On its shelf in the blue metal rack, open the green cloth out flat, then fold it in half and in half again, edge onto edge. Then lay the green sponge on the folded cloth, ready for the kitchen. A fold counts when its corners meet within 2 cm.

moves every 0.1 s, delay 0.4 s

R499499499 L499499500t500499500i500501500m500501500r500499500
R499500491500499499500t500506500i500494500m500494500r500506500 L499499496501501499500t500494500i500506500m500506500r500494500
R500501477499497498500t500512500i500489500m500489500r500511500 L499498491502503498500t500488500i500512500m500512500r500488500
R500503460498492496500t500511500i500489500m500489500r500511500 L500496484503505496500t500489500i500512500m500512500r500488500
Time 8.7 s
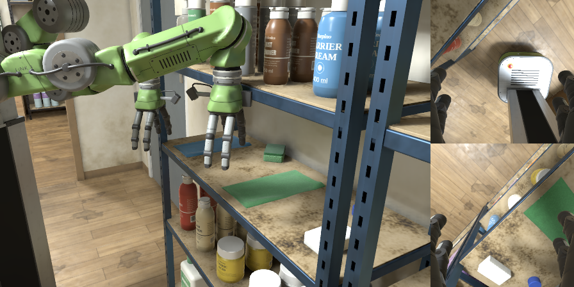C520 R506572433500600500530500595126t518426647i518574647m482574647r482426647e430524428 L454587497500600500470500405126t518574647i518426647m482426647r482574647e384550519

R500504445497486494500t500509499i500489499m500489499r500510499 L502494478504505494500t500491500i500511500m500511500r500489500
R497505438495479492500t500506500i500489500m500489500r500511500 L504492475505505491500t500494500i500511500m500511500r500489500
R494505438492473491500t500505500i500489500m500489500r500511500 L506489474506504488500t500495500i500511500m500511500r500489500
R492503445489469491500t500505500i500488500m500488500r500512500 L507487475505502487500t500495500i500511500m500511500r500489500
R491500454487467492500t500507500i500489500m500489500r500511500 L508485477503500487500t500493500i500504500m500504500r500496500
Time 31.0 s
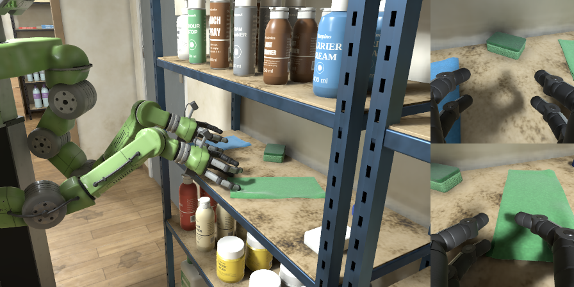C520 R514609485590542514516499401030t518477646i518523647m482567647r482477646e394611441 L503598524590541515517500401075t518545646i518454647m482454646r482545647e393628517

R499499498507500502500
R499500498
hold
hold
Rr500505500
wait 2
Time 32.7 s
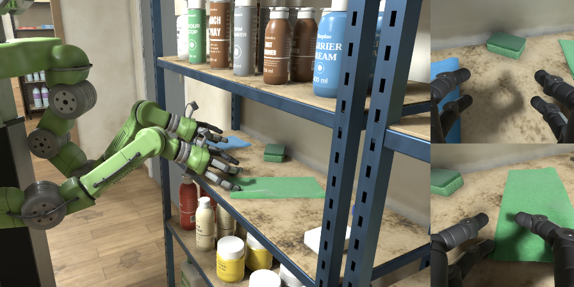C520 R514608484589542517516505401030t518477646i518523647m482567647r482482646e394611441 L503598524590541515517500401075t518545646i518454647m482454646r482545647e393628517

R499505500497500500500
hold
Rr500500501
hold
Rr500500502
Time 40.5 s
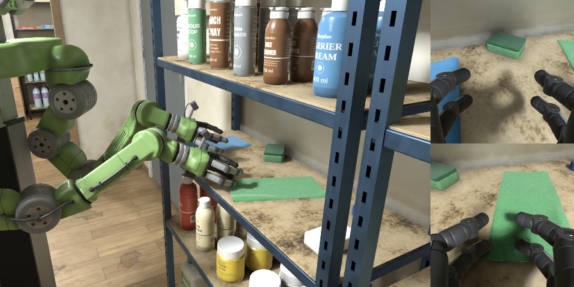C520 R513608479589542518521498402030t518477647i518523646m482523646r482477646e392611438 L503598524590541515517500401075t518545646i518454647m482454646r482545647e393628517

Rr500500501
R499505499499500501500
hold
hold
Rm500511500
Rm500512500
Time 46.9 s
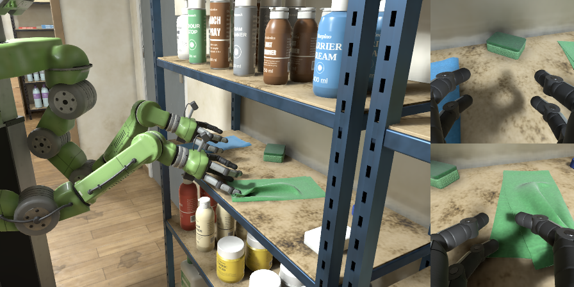C520 R512609479589541519521498402030t518477647i518523646m482579644r482488646e392612438 L503598524590541515517500401075t518545646i518454647m482454646r482545647e393628517

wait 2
R499499499
R499492499
R500485500
R499483500
R498489500
hold
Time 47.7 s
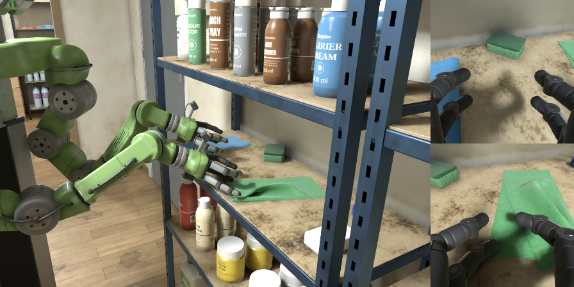C520 R512608479589542518521498402030t518477647i518523646m482584642r482487646e392612438 L503599524590541515517500401075t518545646i518454647m482454646r482545647e393628517

hold
hold
R500499497t500498500i500502500m500484505r500488500 Lt500506500i500495500m500495500r500506500
R500499494m500478505 Lt500511500i500489500m500489500r500511500
R500499490501501500500m500480504 Lt500512500i500488500m500488500r500512500
R500499486501502500500m500486501 Lm500492500
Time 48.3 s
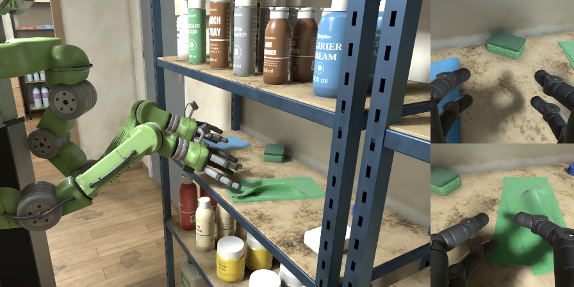C520 R512603479589542518521498402030t518477647i518523646m482585642r482487647e394610438 L503598524590541515517500401075t518545646i518454647m482454646r482545647e393628517

R500500483501502500500m500488500 Lt500503500
R501500480500502500500m500488500
R502500479500502500500m500488500 L500500496500501499500
R501500480501502500500m500488500 L501501493500502499500
R501500481501503500500m500488500 L504502487501504500500
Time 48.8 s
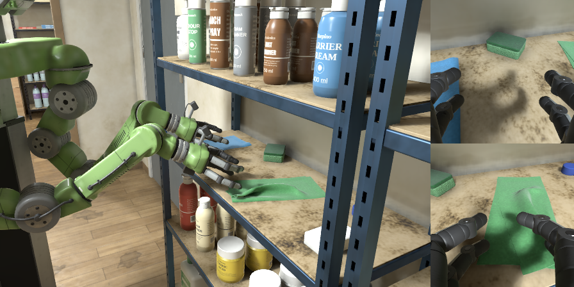C520 R513603473589542517519499402034t518475647i518525646m482559647r482475647e393610436 L503598524590541515517500401100t518558647i518442647m482443647r482557647e393628517

R501499484m500488500 L506504482501506500500
R500499489m500488500 L508505477501507500500
R500499494500501500500m500488500 L509506473501508500500
R499499496m500488500 L509506472501509500500
R499499498t500503499i500496499m500498499r500504499 L509507473501509500500
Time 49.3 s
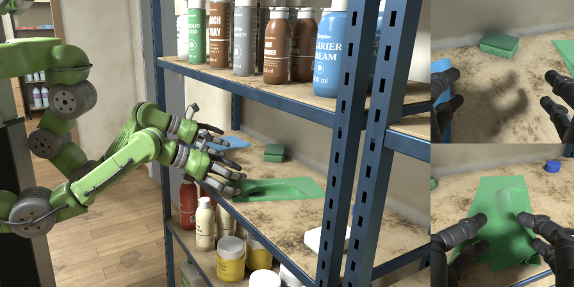C520 R514604463590542514515500401034t518475647i518525646m482541647r482475647e392611433 L505600519591540510511501401100t518558647i518442647m482442647r482558647e394629517

Rt500499500i500500501m500495500r500499500 L508506475501508500500
Rt500499500i500501500r500499500 L507505479501507500500
L505502485501505499500
Ri500501500 L502502491500503500500
Rm500499500 L500500495
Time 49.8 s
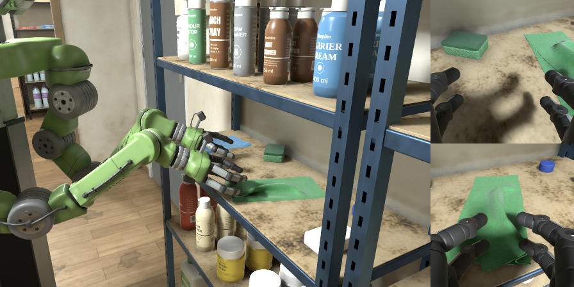C520 R515604461590542513515500401031t518476646i518523646m482529646r482477646e392611433 L511604505591541498496503400100t518558647i518442647m482442647r482558647e397629516

hold
hold
hold
R500502501499500500500 L501502497
R501504502498500499500 L502505494501500499500
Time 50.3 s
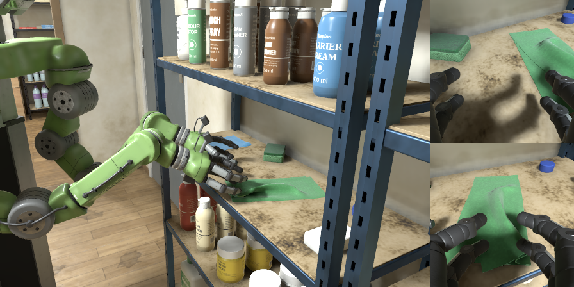C520 R515604461590542513515500401034t518475646i518525647m482526647r482475646e392611433 L512605500591541493491503400100t518558647i518442647m482442647r482558647e399630515

R501507503498500499500 L503507493
R500508503 L504507493
R500509502499500500500 L502506495
R500508501 L500504498
R499506500 L499502500
R498505500 L499502500
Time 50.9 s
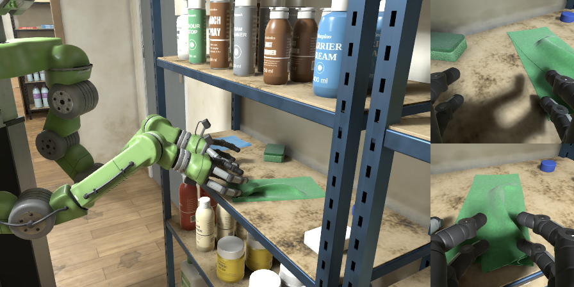C520 R515606463590542512515498401034t518475646i518525647m482525647r482475646e392612433 L514607497591540494491504400100t518558647i518442647m482442647r482558647e399630515

hold
Rm500499500
hold
Lr500501500
Rt500503500i500497500m500497500r500502501
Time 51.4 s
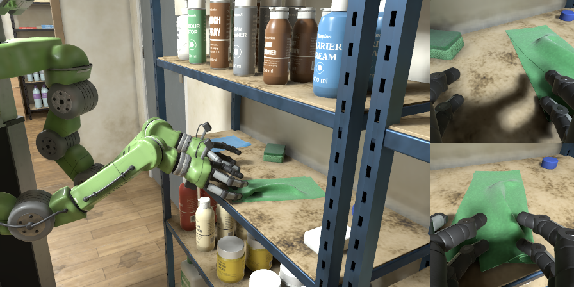C520 R515608463590542512515497401034t518475646i518525647m482525647r482475646e392613433 L514608497591540493491504400100t518558647i518442647m482442647r482557647e398631515

R500504498t500505500i500495500m500495500r500504500
R500504495i500495500m500495500
R500504494t500505500i500495500m500495500r500505500
R500504495t500505500i500495500m500495500r500505500 Lr500501500
R500504495t500505500i500495500m500495500r500506500
R501504495501500501500t500505500i500495500m500495500r500506499
R501504495t500505500i500495500m500495500r500507499 Lr500499500
R500503495t500505500i500495500m500495500
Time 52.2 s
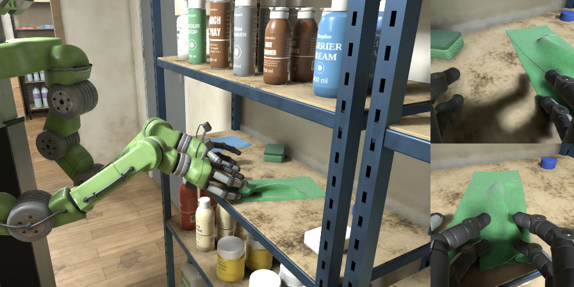C520 R515608462590542512515497401022t518481646i518520647m482520647r482476647e392613433 L514609497591540493491503400100t518558647i518442647m482442647r482559647e398631515

R500503495501500501500t500505500i500495500m500496500r500506500
R500503495502500501500t500505500i500495500m500496500r500505500 Lr500499500
Rt500505500i500495500m500496501r500505500
R499502498t500505500i500495500m500497501r500506500
Rt500505500i500495500m500496501r500506500 Lr500498500
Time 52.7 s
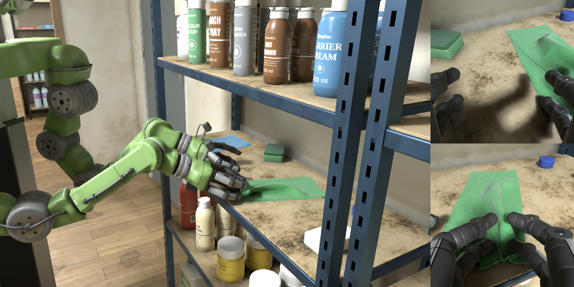C520 R516608459590542513515499401007t518489646i518512647m482512646r482483647e392613432 L514609497591540493491503400100t518558647i518442647m482442647r482559646e398631515

R499502500t500505500i500494500m500495500r500506500
R499502500500500500500t500506499i500493499m500494499r500507499
R499501500t500505499i500492498m500494499r500507499 Lr500498501
R499497500i500492498m500494499r500508499
R499493499m500498499r500508499
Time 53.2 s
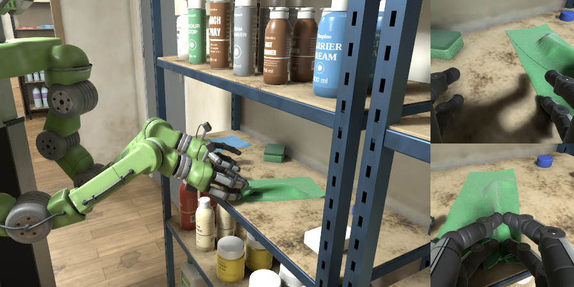C520 R516608458590542513515500401000t518495647i518508648m482507647r482489647e392613432 L514609496591540493491504400100t518558647i518442647m482442647r482559646e398631515

R499487496500501500500t500507497i500490496m500492497r500508497
R498483492500502500500t500516492i500477488m500479489r500521489e501491499 Le500501500
R497485485500504500500t500525485i500465477m500466478r500532478
R496490480500505500500t500531479i500457467m500458469r500541469
R496492478500505500500i500457468r500540470
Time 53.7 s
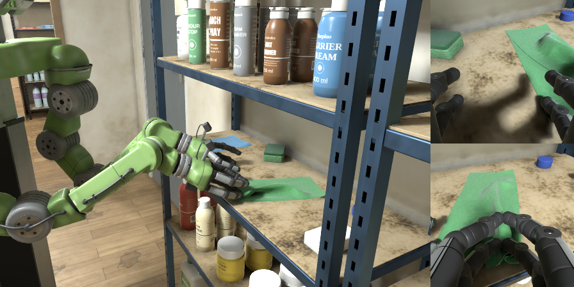C520 R516607458590542513515500401000t518495648i518507649m482507648r482492649e392612432 L514609497591540493491503400100t518558647i518442647m482442647r482559647e398631515

R496491478500505500500m500461471r500538472
R496493483500504500500
R497496489500503500500t500529481 Lr500497501
R499498494t500498499i500498498m500501500r500499500 Lr500497500
Rt500497499i500499498
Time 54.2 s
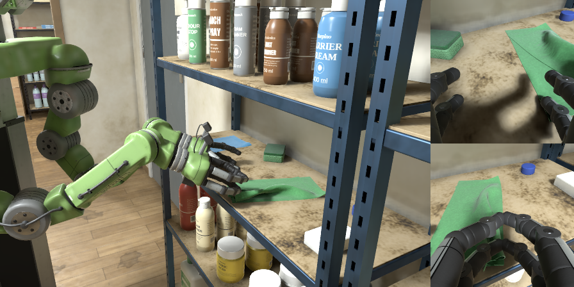C520 R515600449590542506507500400000t518497647i518506648m482504647r482495647e391610430 L514609497591540493491503400100t518558647i518442647m482442647r482558647e398631515

R499499500m500502499
Rt500502498i500495497m500496497r500505497
Rt500504498i500493497m500494497r500506497
Lr500498501
hold
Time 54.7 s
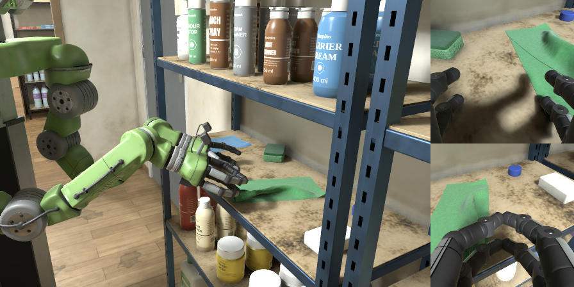C520 R514599444591542503504500400000t518494647i518507648m482506648r482493647e391610429 L514609496591540493491503400100t518558647i518442647m482442647r482558646e398631515

R500499501
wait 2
Ri500495498
Rm500495498
R499500502t500500499i500497498m500498498r500502498
R499501506500499500500t500490500i500508500m500508500r500491500
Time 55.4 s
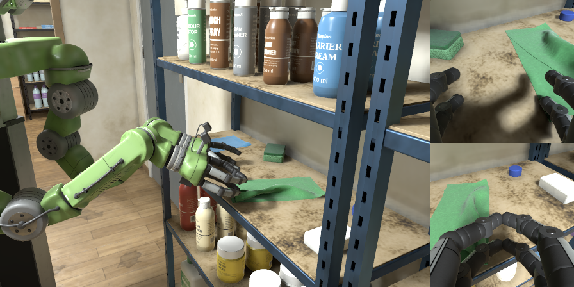C520 R514599445591542503504500400000t518494646i518506647m482506646r482494646e391609429 L514609497591540493491503400100t518558647i518442647m482442647r482558647e398631515

R500501512500497500500t500479500i500520500m500520500r500480500
R500502518500496500500t500478501i500523501m500523501r500477501 Lr500499500
R500503521500496500500i500517500r500483500
R500503521500496500500t500495500m500508500r500492500
R501502519500496500500
R500501515
R500501509500498500500i500499500
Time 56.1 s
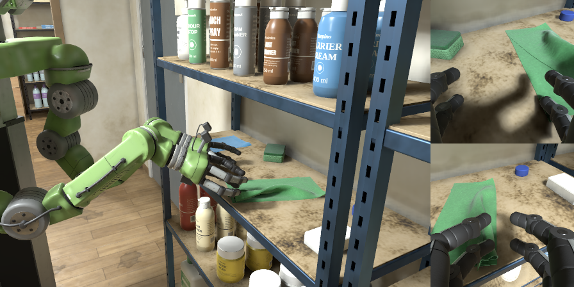C520 R514600451590542507508500400035t518473647i518524647m482524647r482475647e392610431 L514609496591540493491503400100t518558647i518442647m482442647r482558647e398631515

Ri500499500r500501500
hold
Rt500501500i500499500m500499500
hold
R501499499t500505500i500495500m500495500r500505500
